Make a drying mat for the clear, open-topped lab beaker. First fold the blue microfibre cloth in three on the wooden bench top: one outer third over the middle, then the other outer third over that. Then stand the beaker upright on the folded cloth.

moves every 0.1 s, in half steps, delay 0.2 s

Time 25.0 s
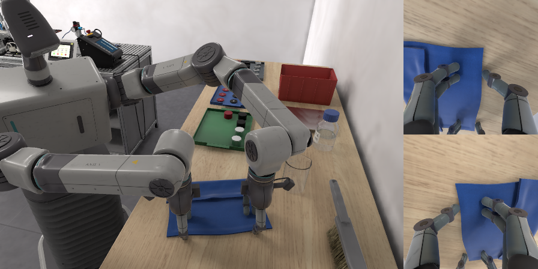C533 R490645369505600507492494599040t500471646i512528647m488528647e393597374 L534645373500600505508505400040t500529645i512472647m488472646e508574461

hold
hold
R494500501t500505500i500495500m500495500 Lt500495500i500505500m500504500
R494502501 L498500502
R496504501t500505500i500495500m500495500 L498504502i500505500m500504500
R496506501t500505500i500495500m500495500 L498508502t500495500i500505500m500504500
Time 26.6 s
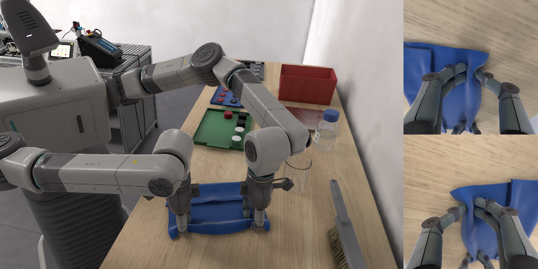C533 R490646370505600506492494599013t500483646i512514646m488513647e393598374 L534646373500600504508504400014t500516645i512484646m488484646e508574461

Rt500506500i500496501m500494500 Lt500495500i500504500m500504500
Rt500506500i500496501m500494500 Lt500495500i500504500
R496506499t500506499i500495500m500493499 Lt500495500i500504500m500504500
Rt500507499i500494500m500492499 Lt500495500i500504501m500504501
Rt500506498i500496499m500494498 L500506502t500495499i500505500
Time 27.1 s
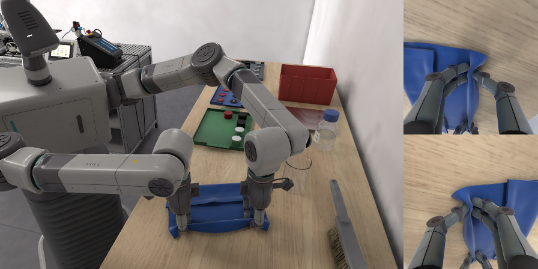C533 R490645370505600507491494599003t500489646i512510647m488508648e393598374 L534646374500600504508504400005t500510646i512489646m488488646e508574461

R497494504494502497500t500512494i500492496m500489495 L497494506496500501500t500494499i500501500m500505500
R498472512487502492500t500519491i500486494m500484492 L494470511488502500500t500498499i500500499m500506499
R498452528477500489500t500520490i500486494m500483492 L492450527480502499500m500507499
R496442548473500490500 L491438549474500498500t500499499m500508499
R491452563471500492500 L491448567470500498500
R492470572469500492500 L492466574470500498500m500508499
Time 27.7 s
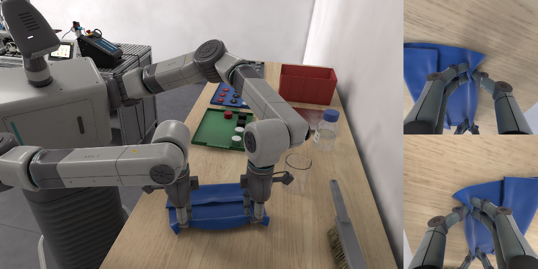C533 R490641372510600498492502600000t500490646i512507647m488506648e390594371 L534641375500600497507497400002t500509647i512488647m488490648e510572469

R493494568469498490500 L493490570470500498500t500494497i500502499m500505497
R492514559471496490500 L494510562470500500500t500487494i500507497m500510495
R490528543477498493500 L493526550474500498500t500481491i500511496m500514493
R492534531484500496500 L493536535484500500500t500481491i500512496m500515493
R496526518492500497500 L494528517492500501500i500511496
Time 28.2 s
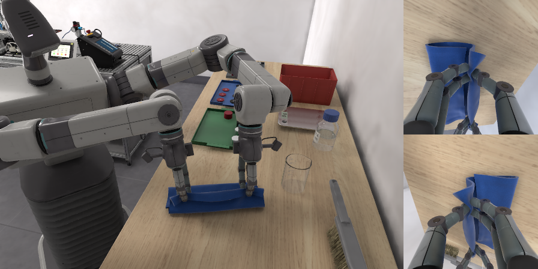C533 R489636387518594473492529595000t500490646i512506646m488506648e390585372 L532635392502595470507470405001t500510646i512490646m488493648e513579502

R495514505 L495514507t500482491
R496502501
hold
hold
hold
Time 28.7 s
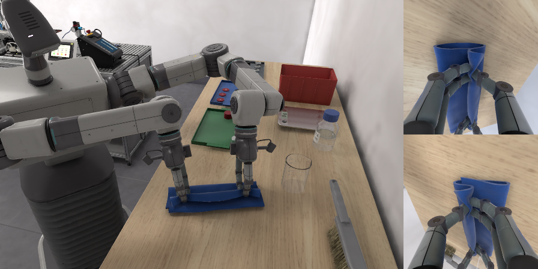C533 R488642391521592466493537593000t500490646i512506646m488505648e390586373 L531641396502593462507462408000t500509646i512492646m488493647e513587511

hold
R498496500498500500500
hold
R498498500
hold
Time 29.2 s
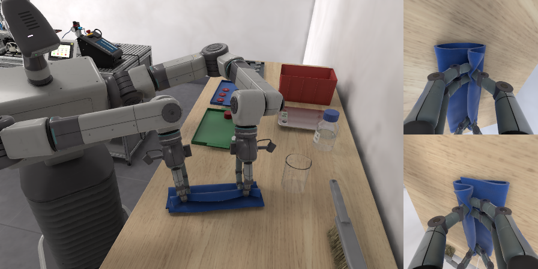C533 R489641392521591465493537593000t500490646i512506646m488505648e391586374 L531641396502593463507463408000t500509646i512492646m488493647e513587511

hold
hold
R498492502516500504500t500518491i500489495m500486493 L499496504514500500500t500483491i500509496m500514493e502478468
R497488504531500508500t500507495i500499498m500497496 L499494504530500500500t500494495i500500498m500504496
R498488502539502511500t500491499i500513500m500513499 L497492504538500499500t500511499i500488501m500488499
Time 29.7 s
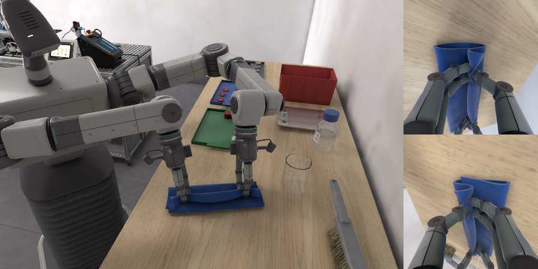C533 R489642391521591465493537593000t500490646i512506646m488505648e391586374 L531641396502593463507463408000t500509646i512492646m488493647e513587511

R497492506537502509500t500482499i500519500m500516499 L495492507538500501500t500520500i500481501m500482499
R497492524531500506500t500479500i500522501m500521500 L496494526532500502500t500522500i500480501m500479500
R496494542522500503500t500486500i500514500m500516500 L496494544522500501500t500515500i500488500e499494490
R496494560516500498500t500495500i500507500m500509500 L496494560516500500500t500505500i500495500m500493500e502510518
R491490567513500496500i500501500 L493488568512500500500
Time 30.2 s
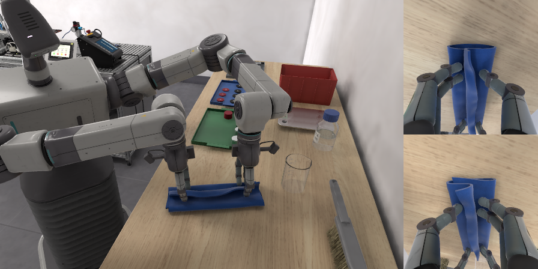C533 R489640395513599494491507599033t500473645i512525647m488522647e391591372 L532641400501600492508492401035t500527645i512474646m488476646e513576498

R484474556 L494474560
R478456545504500501500 L493458550
R475444537 L493446539502500500500
R478444529500500502500 L494444529
R484462516500500502500 L496460518
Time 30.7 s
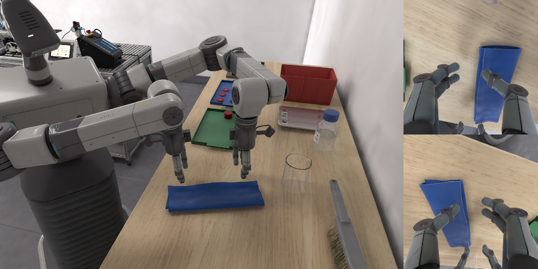C533 R486634409514599502492499600040t500471645i512528647m488528646e392591373 L531635415501600499507498400040t500529645i512472646m488472646e512580507

R493484507 L497482508
hold
hold
R475470493500504502500t500497500i500503500m500503500 L502474498501502494500t500503500i500497500m500497500
R450446485500506502500t500492500i500509500m500509500 L509450495501502490500t500509500i500491500m500491500
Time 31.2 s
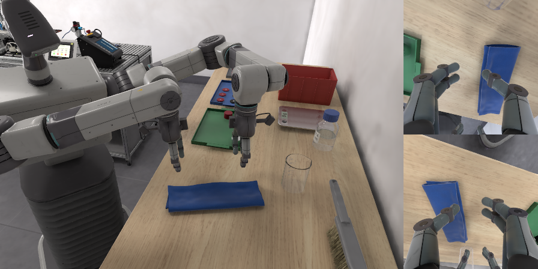C533 R484628412513599502492499600040t500471645i512528647m488528646e392588374 L530629418501600499508499400040t500529645i512472646m488472646e512580510

R425438476500510502500t500486500i500514500m500514500 L517434492500502486500t500514500i500486500m500486500
R411450470501512504500t500483500i500518500m500517500 L528434488500502482500t500518500i500483500m500483500
R404466467501516508500t500481500i500519500m500519500 L543440484501504480500t500519500i500481500m500481500e492466471
R400480464501520510500t500481500i500519500m500519500 L553450479501504478500t500518500i500481500m500481500e495470463
R398486462501520510500t500484500i500519500m500519500e433492446 L563464478501504478500t500520500i500481500m500481500
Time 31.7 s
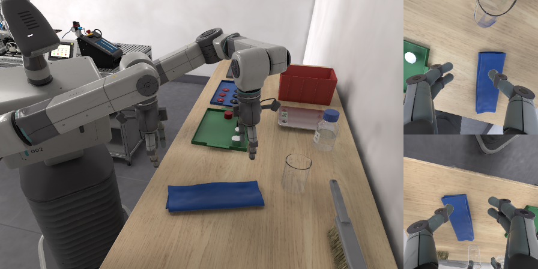C533 R469617407511599501499499600069t500456646i512543647m488542647e383583366 L536616416511599500506499400070t500544646i512457647m488457647e510574508

R398486460501516508500t500481500i500515500m500515500e422482449 L567472479501504478500t500520500i500481500m500485501
R398486460501514506500t500485500i500517499m500517499e417470456 L561484482501502478500t500517500i500483500m500488501
R398486462501514506500e412470462 L553488485501502480500t500509500m500491500
R407486469501514506500e423482469 L544498488500502486500m500492500
R417488475501512506500t500496499 L540506491t500501500m500495499
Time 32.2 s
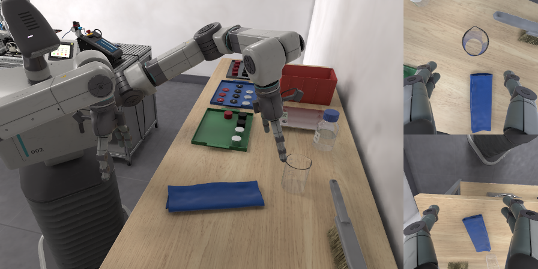C533 R443614396505600500514499599123t500429646i512569647m488569647e364579352 L553610410529596501503500400126t500573646i512428647m488432647e509567500

R432492481501510506500t500497500 L529518494501500496500
R448494485501508506500e459494488 L518522498
R469494492e476488497 L508514501
Rm500500501
hold
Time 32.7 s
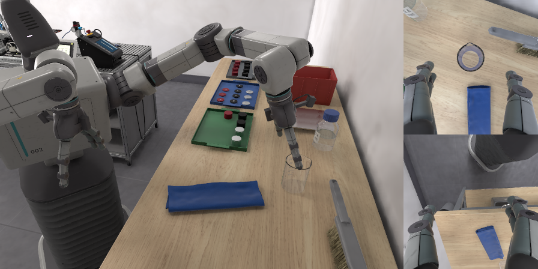C533 R426612390500600501524499597126t500424646i512574646m488574646e347576345 L561613408534594501502501400126t500575646i512426647m488426647e509567496

hold
hold
hold
R496498501
L494494501
hold
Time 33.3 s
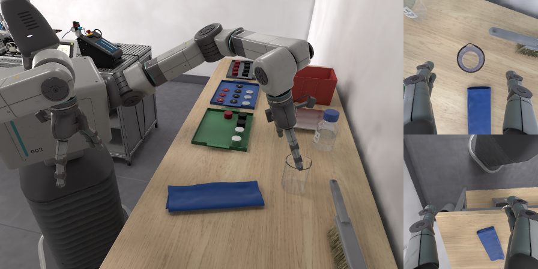C533 R425612390500600501524499597126t500424646i512574646m488574647e345574346 L562614408534594501502500400126t500575646i512426647m488426647e509568496

L496496499
hold
hold
L504516503t500494500i500506500m500506500
L512538504t500489500i500512500m500511500
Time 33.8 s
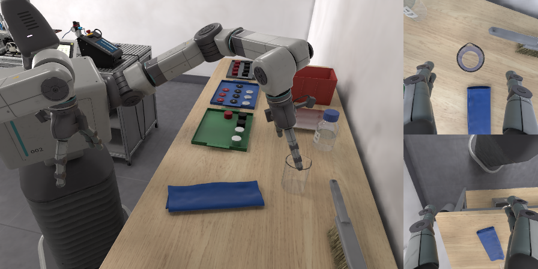C533 R425612390500600501524499597126t500424646i512574646m488574647e345574346 L561614408534594501502500400126t500575646i512426647m488426647e509567496

L520556503t500489500m500512500
L520558501498500500500t500491499i500510499m500511500
L518556502t500493499i500508499m500504499
L516550504t500494500i500504500m500504500
L512540502t500498500i500499500m500501500
